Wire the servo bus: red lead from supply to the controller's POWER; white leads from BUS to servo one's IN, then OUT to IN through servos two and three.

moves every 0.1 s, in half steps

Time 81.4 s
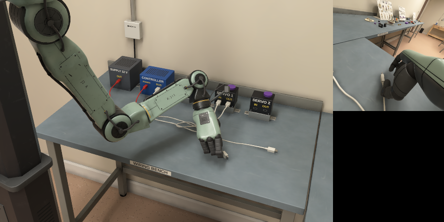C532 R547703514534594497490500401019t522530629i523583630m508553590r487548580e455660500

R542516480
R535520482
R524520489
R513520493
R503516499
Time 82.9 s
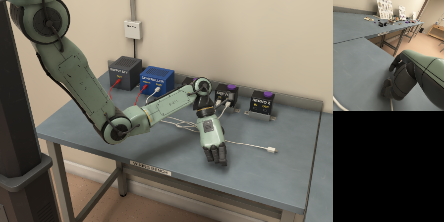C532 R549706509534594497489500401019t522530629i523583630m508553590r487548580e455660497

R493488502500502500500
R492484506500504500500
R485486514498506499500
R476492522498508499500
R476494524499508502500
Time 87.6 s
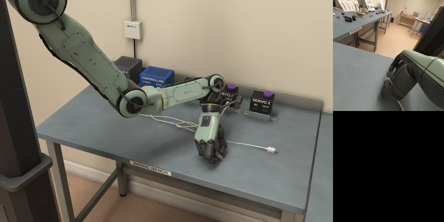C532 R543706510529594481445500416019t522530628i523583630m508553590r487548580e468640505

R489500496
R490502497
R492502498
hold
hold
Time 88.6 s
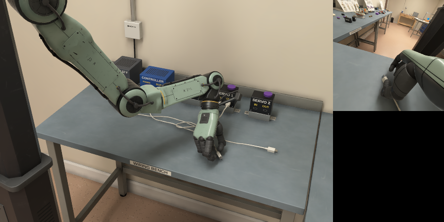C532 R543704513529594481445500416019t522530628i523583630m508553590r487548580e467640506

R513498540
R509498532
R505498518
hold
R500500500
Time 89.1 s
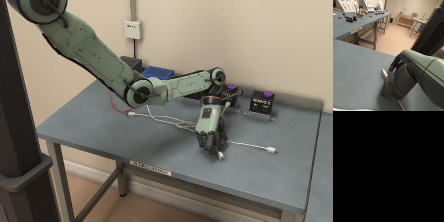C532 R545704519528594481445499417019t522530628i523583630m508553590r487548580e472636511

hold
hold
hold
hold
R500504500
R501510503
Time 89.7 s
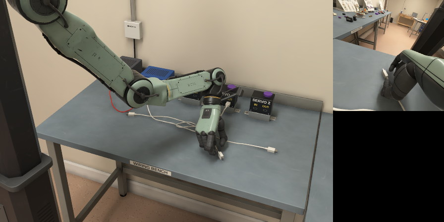C532 R545704519528594481445500417019t522530628i523583630m508553590r487548580e472636511

R501514503
R501516503
R501514503
R500510500
R504506501
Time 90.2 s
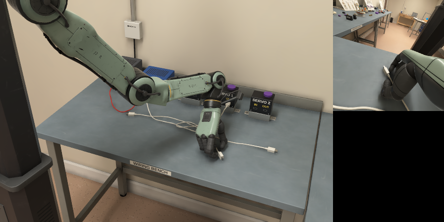C532 R545708519528594481445499417019t522530628i523583630m508553590r487548580e474634512

R508500502
R510494503
R510492503
R510490503
R508492500
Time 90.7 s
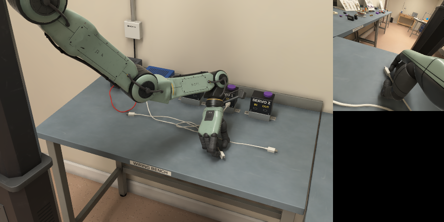C532 R548707520528594481445500417019t522530628i523583630m508553590r487548580e476632513

R510494501
R511494504
R511496504
R510498503
R510500503
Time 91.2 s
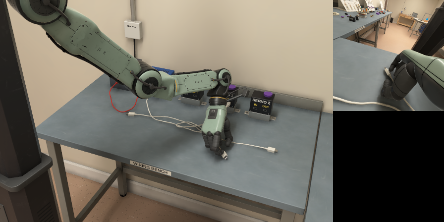C532 R551706520528594481445499417019t522530628i523583630m508553590r487548580e479629514

R511500504
R508500502
R504500501
hold
hold
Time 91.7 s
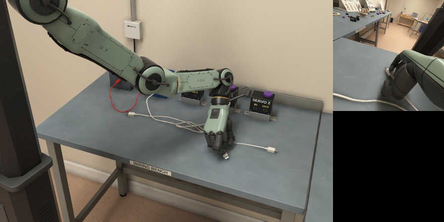C532 R553706521528594481445500417019t522530628i523583630m508553590r487548580e482627516

hold
hold
R498494499
R493490496
R485492489501504498500
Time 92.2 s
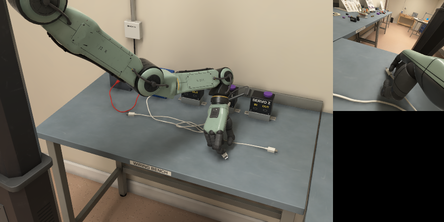C532 R552705521528594481445500417019t522530628i523583630m508553590r487548580e480628515

R476496482501508498500
R479498481500508500500
R484500485500506500500
R490502491500504500500
hold
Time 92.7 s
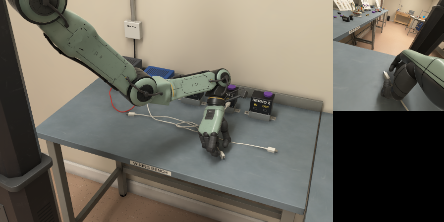C532 R547704517528594480440501420019t522530628i523583630m508553590r487548580e475634511

R499500497
hold
hold
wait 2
R500504500
R499510497500502500500
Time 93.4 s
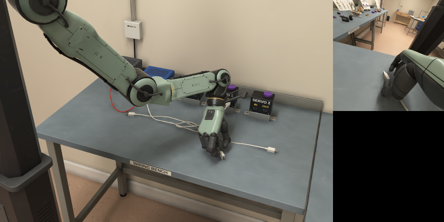C532 R547705516528594480440501420019t522530628i523583630m508553590r487548580e475634511

R500516494
R500516494500502500500
R499514496499502502500
R501512496500502500500
R501506498500502500500
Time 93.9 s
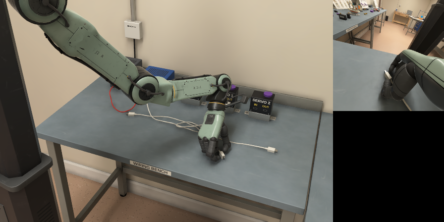C532 R547709515527594479438500421019t522530628i523583630m508553590r487548580e477633511

hold
hold
Rt500502500i500498500
Rt500505500i500495500
hold
Ri501495500
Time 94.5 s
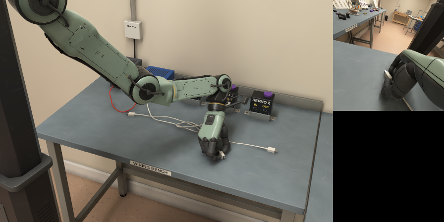C532 R547709515527594479438500422013t522534629i523579631m508553590r487548580e477632511

Ri501495500
Rt500501500i501495500
Rt500502500i500495500
Rt500503500i500495500
Rt500504500i500495500
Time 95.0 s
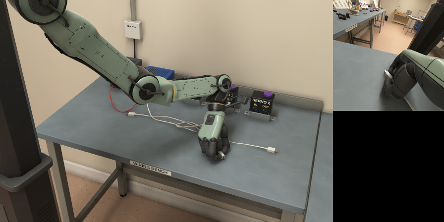C532 R547709515527594479438500422006t522537629i524571631m508553590r487548580e477632511

Ri501495500
Rt500499500i500499500
Rt501509495i502491494m500500498r500500498
Rt502520489i504482487m500499496r500500496
Rt504527484i506476483
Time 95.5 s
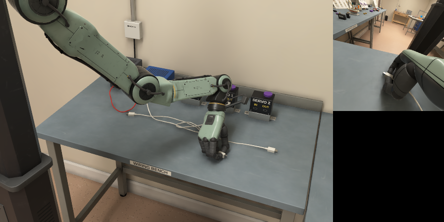C532 R547709515527594479438500422000t522541627i525566629m508553588r487548578e477632511

Ri505478484m500500496r500500496
Rt505527484i506475483m500500496r500500497
Rm500500496r500500497
Rt505527483m500500496r500501497
Ri506475481m500500496r500501497
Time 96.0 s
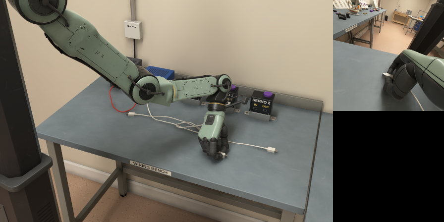C532 R547709515527594479438500422000t521541628i525566631m508552581r487549572e477632511

R502500501500498500500
R506492502500494500500m500500497r500501497
R513484506500486500500
R520482510500476500500m500501498r500501498
R527484515500470500500
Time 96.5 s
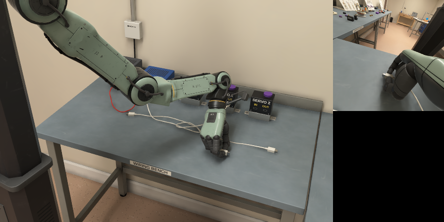C532 R550706516528594482447500415000t521542628i525566631m508553577r487550568e476634511

R530488518501466498500m500501499r500502499
R532492518501464498500
R530496518498464499500
R529496520498466499500
R529496522501466498500
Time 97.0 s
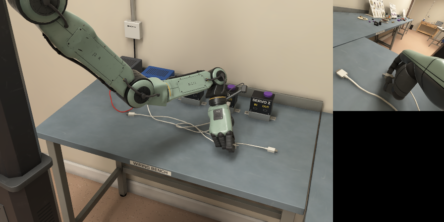C532 R558704522532594492477499403000t521542628i525566631m508554576r487552567e473636511

R529496522501466498500
R526496523501466498500
R525498527501464498500
R525498529501464498500
R524498531501466498500
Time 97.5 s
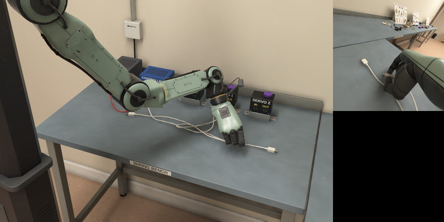C532 R566703529534594503510500401000t521542628i525566631m508554576r487552567e469638509

R522500530500466500500
R522502532500466500500
R523502534501466498500t507527483
R522500536503464499500
R520500536503464499500
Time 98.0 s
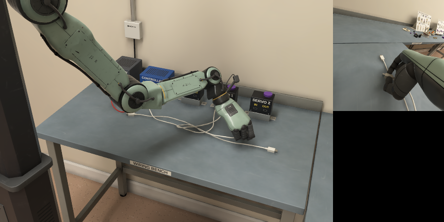C532 R572703539531594514542500409000t521542628i525566631m508554576r487552567e468639509

R520502536501466498500
R522504536500466500500
R522508536502468501500
R518514529503474499500
R512518521503482499500
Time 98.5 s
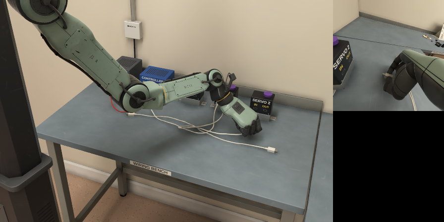C532 R578705549525594523567500426000t521542628i525566631m508554576r487552567e469638509

R508518515500488500500
R503516509500494500500t506521488i504480486
Rt502508497i501492496
R502502501t500499500i499500500
Ri500501500
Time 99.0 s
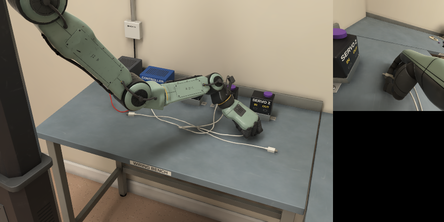C532 R579709551524594524572500430000t521541628i525566631m508554576r487552567e471637509

R500500500t500499500
Rt500499500i500501500
Rt500497500i500503500
Rt501494500i499509499m500499504r500498503
Rt501491501i498512499m500499508r500497507
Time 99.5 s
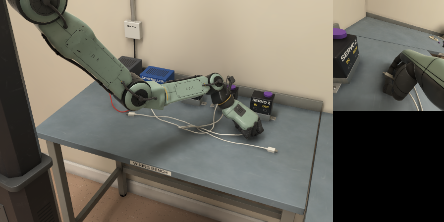C532 R579709551524594524571500430006t521537628i524571631m508553577r487552568e471637509

Rt501491501i498511500m500498509r500497508
Rt501495500i499507500m500500507r500498507
Rt501499500m500500505r500500505
R500498500i500501500m500501504r500500504
R500490500t500501500
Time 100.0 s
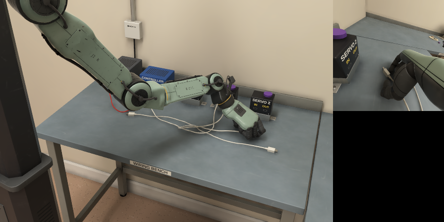C532 R579709551524594524571500430019t522530629i523583630m508552588r487549579e471637509

R499482497
R495478494
R492480491
R492488493
hold
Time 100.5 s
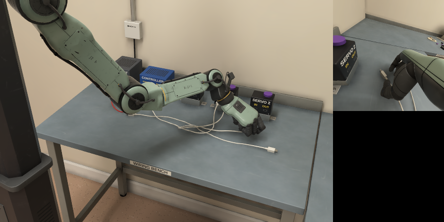C532 R578704550524594524571500430019t522530629i523583631m508553589r487548580e468639507

R500500500
hold
hold
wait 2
R500498500
hold
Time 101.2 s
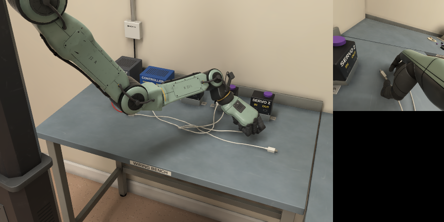C532 R578704550524594524571500430019t522530629i523583631m508553589r487548580e468639507

Re497514497
Re497526497
Re497534497
Re497536497
Re498538499
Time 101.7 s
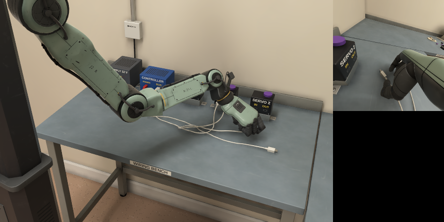C532 R578704550524594524571500430019t522530629i523583631m508553589r487548580e468646507

R500498500e498538499
Re500540500
Re500538500
Re502536501
Re502532501
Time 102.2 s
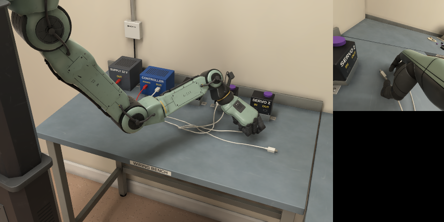C532 R578703550524594524572500430019t522530629i523583631m508553589r487548580e468657507

R500502500e502526501
Re502520501
hold
hold
hold
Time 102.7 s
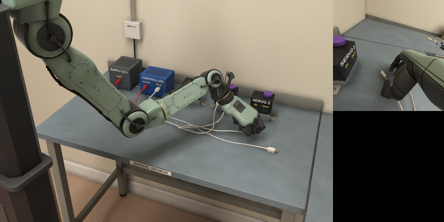C532 R578704550524594524571500430019t522530629i523583631m508553589r487548580e468661507

hold
hold
R501500503500508500500t500504500i500496500
R503500503500518500500t500503499i500497499
R505502506500526500500t501512496i502488495m500500497r500500497
R505502506500532500500t500501500i500498500m499500500r500500501
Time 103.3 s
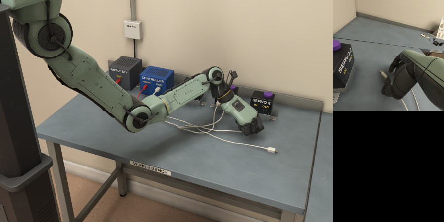C532 R579704550527594521560500420007t523538627i524575628m508553588r487548578e470658510

R505500506500534500500t500501500i500498500r500500501
R505500506500534500500t501508497i502491497m500500498r500500498
R505500506500534500500t500499501i500502501m500500501r499500500
R505500506499532502500r500500501
R505500506499528502500
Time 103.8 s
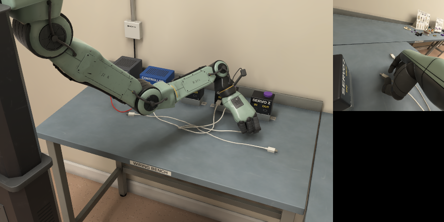C532 R580704551533594511532500405009t523536628i524577630m508552590r486548580e479648520

R503500503500522500500
R502500501500512500500
R500498500499506502500
R500498500
R500500500500500500500
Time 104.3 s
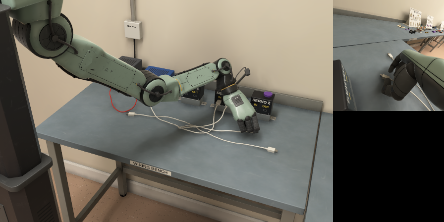C532 R581704552533594508523500403011t522535629i524578630m508553590r487548580e483642524

hold
hold
hold
R500506500
R501512503
R501514503500498500500
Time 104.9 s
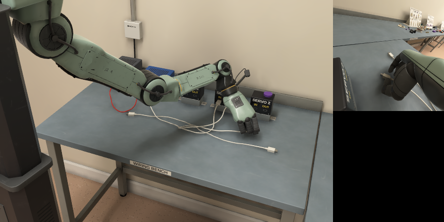C532 R581706552533594508524500403011t522535629i524578630m508553590r487548580e483642524

R501516503
R501516503
R501512503
R500504506498498499500
R498498508
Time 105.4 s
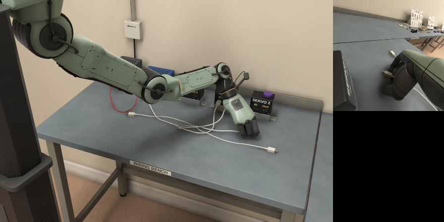C532 R581709553533594508525499403011t522535629i524578630m508553590r487548580e484641525

R497494510500500500500
R497492510
R497492510
R497494510
R496494511
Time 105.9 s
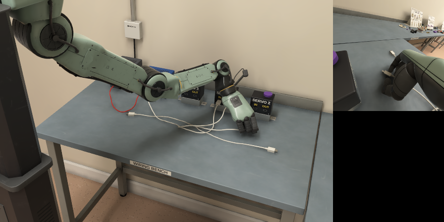C532 R580707555533594508525500403011t522535629i524578630m508553590r487548580e484640526

R496494511
R497496510
R497498510
R497502510
R499502510
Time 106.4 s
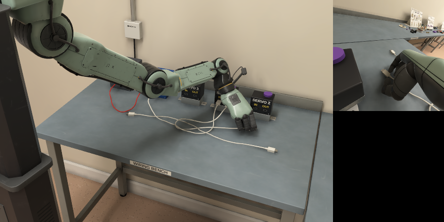C532 R580706558533594508525500403011t522535629i524578630m508553590r487548580e484638528

R498502508
hold
R500500500
hold
hold
hold
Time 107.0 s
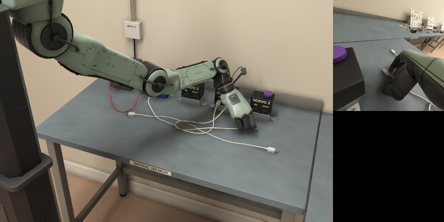C532 R580707559533594508525500403011t522535629i524578630m508553590r487548580e484637529

R499498502
R499496502
hold
hold
hold
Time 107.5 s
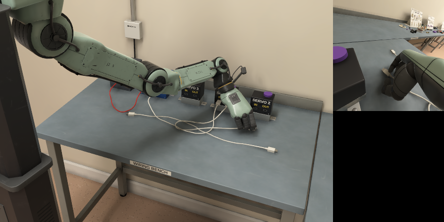C532 R579706559533594508525500403011t522535629i524578630m508553590r487548580e484637529

R503502499492494498500t500504500i500497500
R505502497487488496500t500503499i500498499r500500499e495508503
R508504496483486495500t501512495i502489495m500500497r500500497
R509504492479486493500t500501500i500498500m501500500r500500499
R509502492483490493500t500502499i500496499m500500499
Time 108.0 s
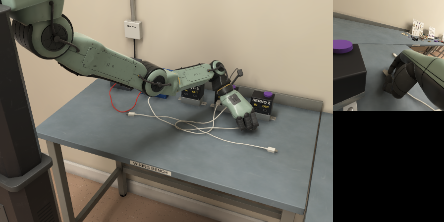C532 R581707558536593499534486407000t523543626i525570628m508552588r487548578e484637531

R508500494489494495500t501510495i502489495m500500498r500500498
R506500494492498498500t500498502i500501502m500500501r500500501
R502500494496500499500t499495503m500500502
R499500496498500499500
Ri499503501
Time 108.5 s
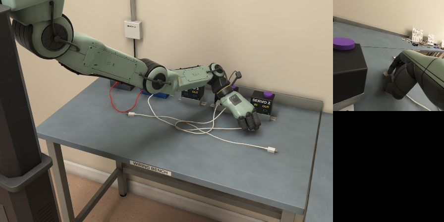C532 R583707556539592495536479409002t523542628i524572630m508552590r487548579e484636531

Rt499497501
hold
Rt499497502
hold
hold
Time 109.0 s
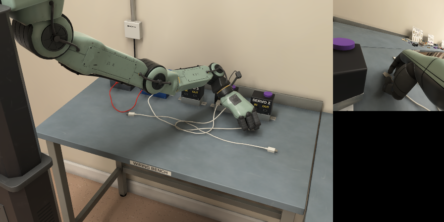C532 R583706556539592494536479409004t522540628i524573630m508552590r487548579e484636531

hold
hold
R497502501t499496501i500502500
R497500501
hold
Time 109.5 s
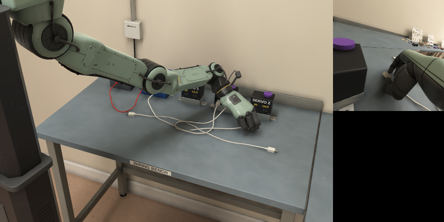C532 R582706556538592494536479409008t522537629i524574630m508552590r487548579e484636531

R501500503t500500501
R501502503t501502499
R499504502
R499504497
Rt500501500
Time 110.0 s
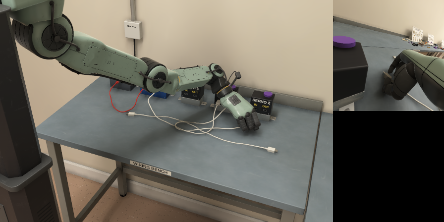C532 R582707557539592494536479409007t523538629i524575631m508552590r487548579e484635532

hold
hold
hold
hold
R499498497506504502500t500498500i500501500
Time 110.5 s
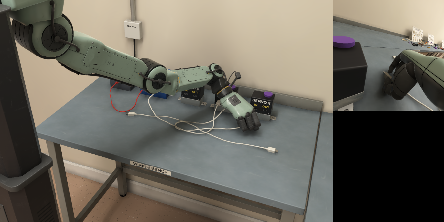C532 R582707556539592494536479409007t522538629i524575631m508552590r487548579e484635532

R498498499512508502500t500495500i499504500
R498500499517510505500t500496500
R497500501521514507500
R499498502525516508500
R499498504525516508500
